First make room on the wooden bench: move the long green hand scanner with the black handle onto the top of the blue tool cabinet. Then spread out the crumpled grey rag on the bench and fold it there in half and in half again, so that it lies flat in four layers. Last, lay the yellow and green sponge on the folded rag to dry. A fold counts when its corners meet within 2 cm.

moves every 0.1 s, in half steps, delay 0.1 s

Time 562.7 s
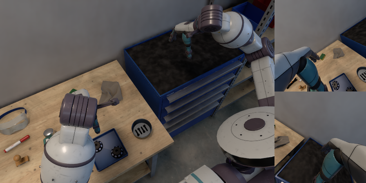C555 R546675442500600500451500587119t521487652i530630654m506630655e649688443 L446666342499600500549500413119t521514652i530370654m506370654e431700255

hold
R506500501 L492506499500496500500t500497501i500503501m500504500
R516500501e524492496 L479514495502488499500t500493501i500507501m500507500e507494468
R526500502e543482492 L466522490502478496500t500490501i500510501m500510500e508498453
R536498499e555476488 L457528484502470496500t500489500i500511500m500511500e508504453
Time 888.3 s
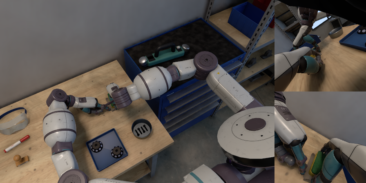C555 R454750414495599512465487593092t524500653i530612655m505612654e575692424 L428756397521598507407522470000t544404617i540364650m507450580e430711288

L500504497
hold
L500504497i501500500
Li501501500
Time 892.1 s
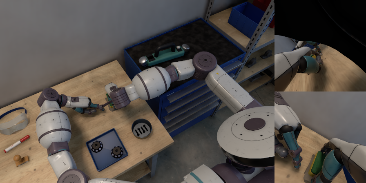C555 R452749414495599512465487593092t524500653i530612655m505612654e573691422 L420750394520598507407521470000t544404617i540364649m507450580e430709288

R490500497
R492502499
R496504498
R500504500 L500500500
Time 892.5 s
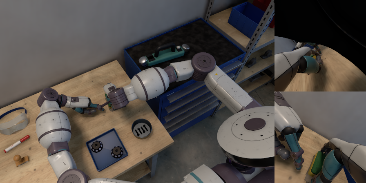C555 R450750414495599512465487593092t524500653i530612655m505612654e571691421 L420750394520598507407521470000t544404617i540364649m507450580e430709288

R501504502
hold
R500504500
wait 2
R498486501
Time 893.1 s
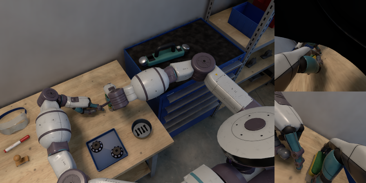C555 R450750414495599512465487593092t524500653i530612655m505612654e572691422 L420750394520598507407521470000t544404617i540364649m507450580e430709288

R501468504
R501464519
R502474540
R503488564
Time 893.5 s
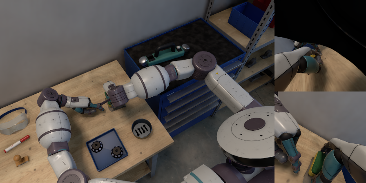C555 R450744417495599512465487593092t524500653i530612655m505612654e573688422 L420750394520598507407521470000t544404617i540364649m507450580e430709288

R503498581
R503500588
R505500587
R505500584
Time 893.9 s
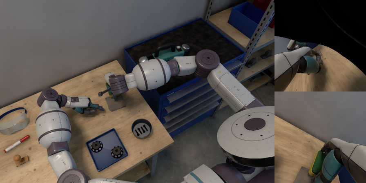C555 R451744434495599512465487593092t524500653i530612655m505612654e578689425 L420750394520598507407521470000t544404617i540364649m507450580e430709288

R505500580
R502506562
R500514539
R501522519
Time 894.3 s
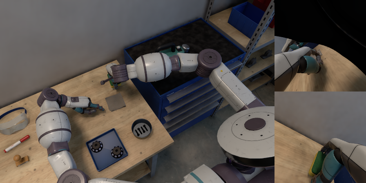C555 R452745449495599512465487593092t524500653i530612655m505612654e580691427 L420750394520598507407521470000t544404617i540364649m507450580e430709288

R502526506 L499500498
R501526502
R500524500 L500500500
R500514500
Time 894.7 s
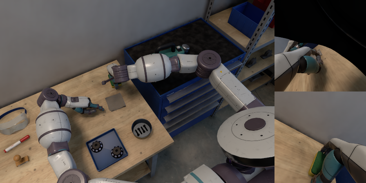C555 R452750451495599512465487593092t524500653i530612655m505612654e580694428 L420750394520598507407521470000t544404617i540364649m507450580e430709288

hold
Rt499502500
hold
Rt497500500i500504500m500503500
Rt497497500i500508500m500508500
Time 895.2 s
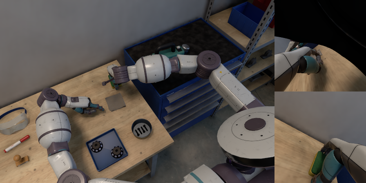C555 R452751450495599512465487593092t524500653i530613655m505613654e580694428 L420750394520598507407521470000t544404617i540364649m507450580e430709288

Rt496492500i500512499m501512500
R501502502t497489500i500511500m500511500
R500502500t497487498i500504501m500508500
R500500500t499490497i500503500
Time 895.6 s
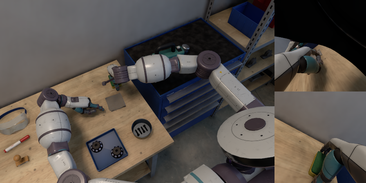C555 R452751451495599512465487593116t520490653i530627654m506626655e580694428 L420750394520598506407521470000t544404617i540364649m507450580e430709288

R500494500t500493497
R500474500
R499454498t501502501
R499440491t501505503
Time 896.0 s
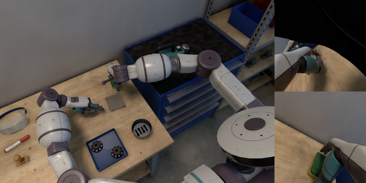C555 R452745451495599512465486593119t520484650i530625655m506628655e581692428 L420750394520598506407521470000t544404617i540364649m507450580e430709288

R498442480
R495460452
R491480425
R489496408
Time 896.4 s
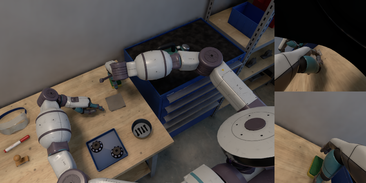C555 R451737441494599512465486593117t521489653i530625655m506628655e579686425 L420750394520598506407521470000t544404617i540364649m507450580e430709288

R490500402499498498500
R490502402
R490504406
R493516424e474508484
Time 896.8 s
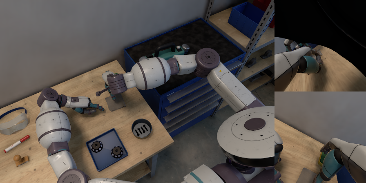C555 R449737420495599512465487593117t521489653i530625655m506628655e573684421 L420750394520598506407521470000t544404617i540364649m507450580e430709288

R495528447e478520489
R496538473e487520495
R497538492 Le500492497
R500524500
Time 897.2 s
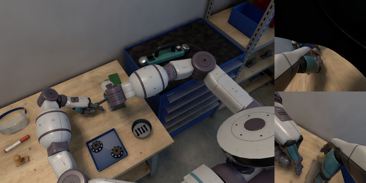C555 R448744413495599512465487593117t521489653i530625655m506628655e570688420 L420750394520598506407521470000t544404617i540364649m507450580e430709288

hold
hold
hold
R496504501 L504506509502500499500
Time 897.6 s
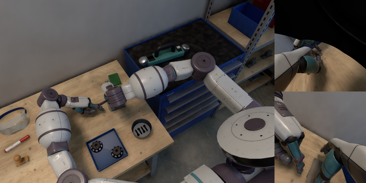C555 R448745413495599512465487593117t521489653i530625655m506628655e570689420 L420750394520598507407521470000t544404617i540364649m507450580e430708288

R492506503 L507510517502500496500
R492508503 L509512520501500494500
R492508503 L508512519503500493500
R494506502 L508512519503500493500
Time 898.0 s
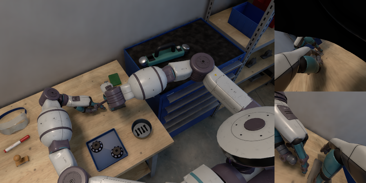C555 R446747413495599512464487593117t521489653i530625655m506628655e569690419 L422752398524597508408525470000t544404617i540364649m507450580e430710291

R494506502 L508510519503500493500
R494506502 L509510520503500493500
R497506502 L508512519501500494500
R498506501 L506512513500500497500
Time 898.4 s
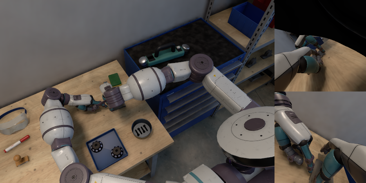C555 R445748413495599512465487593117t521489653i530625655m506628655e568691419 L424755402529595509409530471000t544404617i540364649m507450580e431713296

R500506500 L506510508502500499500
R500506497e502512503 L505510504502500499500
R500506500e500518503 L505510504
Re500518503
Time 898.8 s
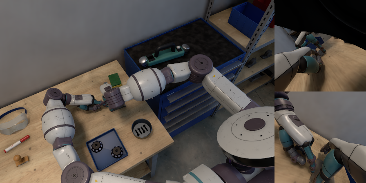C555 R445749413495599512465487593117t521489653i530625655m506628655e568693419 L425757403530595510410531471000t544404617i540364649m507450580e431714296

hold
hold
hold
hold
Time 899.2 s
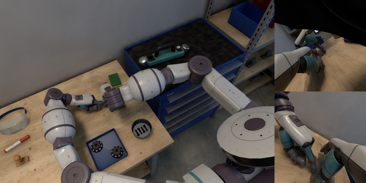C555 R445749413495599512465487593117t521489653i530625655m506628655e568694419 L425757403530595510410531471000t544404617i540364649m507450580e431714296

hold
R502504499 L503504500
R503508498 L503506500
R502508499 L503506500
hold
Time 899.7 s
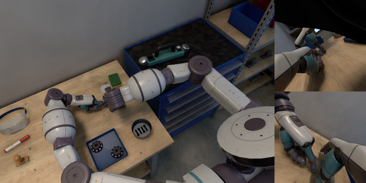C555 R446750413495599512465487593117t521489653i530625655m506628655e568694419 L425758404530595510410531471000t544404617i540364649m507450580e431714296

R500504500 L501502502
hold
L500502500
Rt500499500 L500502500i500500501
hold
L500502500i500501501
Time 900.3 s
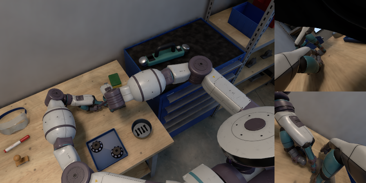C555 R446750413495599511465488593117t521489653i530625655m506628655e568694419 L426758404530595510410531471000t544404617i540363650m507450580e431714296

hold
Li500502500
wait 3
R498502501 L501502502
R497502502
R497504502
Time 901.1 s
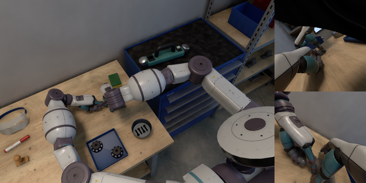C555 R445750413495599511465488593118t521488652i530625655m506628655e568694419 L426758404530595510410531471000t544404617i540364649m507450580e431715296

R498504504 L500502500
R498502504
R496502505
R495502503t501501501 L500504500
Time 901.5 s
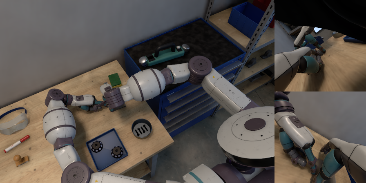C555 R445750414495599511464488593119t521487652i530625655m506628655e568695419 L426758404530595510410531471000t544404617i540364649m507450580e431715296

R495502503t502502501
L500502500
R498504504 Li500502501
hold
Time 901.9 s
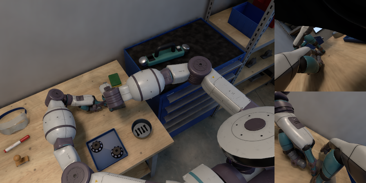C555 R444750415495599511464488593118t521488652i530625655m506628655e567695419 L426758404530595510410532471000t544404617i540364649m507450580e431715296

R498502501t501502501
R498502501t501503501
hold
Rt501503501
hold
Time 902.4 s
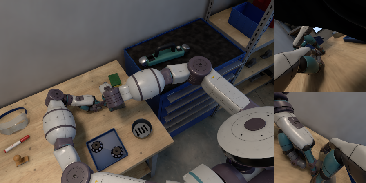C555 R444750415495599511464488593117t522489653i530625655m506628655e567695419 L426758404530595510410532471000t544404617i540364650m507450580e431715296

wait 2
R498502504
R496502505
Li500502501
R497502502
R496502505t500503501 L501504502
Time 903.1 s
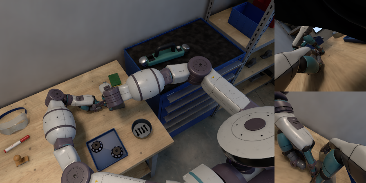C555 R444750415495599511464488593117t522489653i530625655m506628655e567695419 L426758404530595510410532471000t544404617i540364650m507450580e431715296

hold
R498504504 L498502501
R498502504
R496502505 L500504500
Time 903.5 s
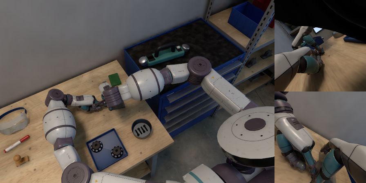C555 R443750416495599511465488593117t522489653i530625655m506628655e567695419 L426758404530595510410532471000t544404617i540364650m507450580e431715296

hold
L500502500
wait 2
R500500500
R500498500
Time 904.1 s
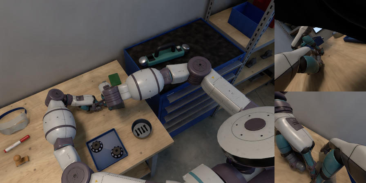C555 R443750416495599511465488593117t521489653i530625655m506628655e567695419 L426758404530595510410532471000t544404617i540364650m507450580e431715296

R500496500t500502500 Li500503500
R500494500
R506490498
R513488498t500499500
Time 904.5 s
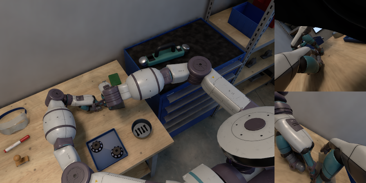C555 R444749416495599512465487593115t522491653i530625655m506628655e567694419 L426758404530595510410532471000t544404617i540365649m507450580e431715296

R519486499t500498500
R520488501
R519488499t500499500 Li501502501
R516488498
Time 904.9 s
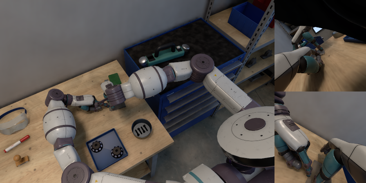C555 R448746416495599512465487593117t522489653i530625655m506628655e571692421 L426758404530595510410532471000t544404617i540365649m507450580e431715296

R509492499
Li500503502
R500502500
Li500502501
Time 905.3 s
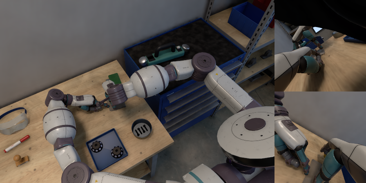C555 R449745416495599512465487593117t521489653i530625655m506628655e572691422 L426758404530595510410532471000t544404617i540365650m507450580e431715296

Li500501501
Li500501500
L500500500500500500500
L498498501i499500500
L497496500500500503500
L497494500
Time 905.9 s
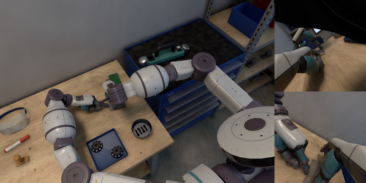C555 R449745416495599512465487593117t521489653i530625655m506628655e572691422 L426758404530595510410531471000t544404617i540365650m507450580e431715296

L496492501
L490490502i500499499
L485490503
L483492504
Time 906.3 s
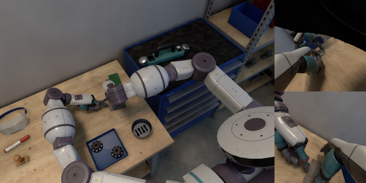C555 R449745416495599512465487593117t521489653i530625655m506628655e572691422 L424756404529595510410531471000t544404617i540364650m507450580e432714298

L485492503
L482490503
L487492502
hold
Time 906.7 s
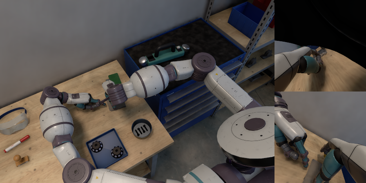C555 R449745416495599512465487593117t521489653i530625655m506628655e572691422 L420754405530595510410531471000t544404617i540364649m507450580e432713300

hold
R504500502502494499500 L511498492
R505500504502486499500 L525496483
R507500507500482500500 L532496475
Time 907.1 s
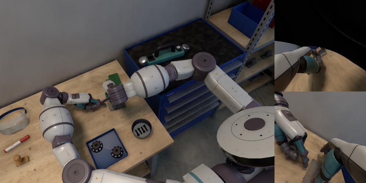C555 R450745416495599512460487591117t521489653i530625655m506628655e573691423 L423754403529595509409531471000t544404617i540364649m507450580e431713297

R509502509500478500500 L535498473500498500500e491494450
R509504509500480500500 L535502473
R506504505500484500500 L533502474500500500500
R503504505500490500500 L528504478
